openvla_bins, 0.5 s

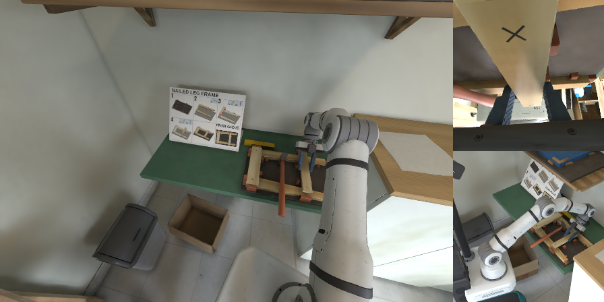R 368 81 771, -16 99 5, 98 16 -15, 37. Base. Head 29 47. Camera 1508, 0 -68 -73

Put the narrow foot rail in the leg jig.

129 136 135 112 152 106 62 128 128 128 128 128
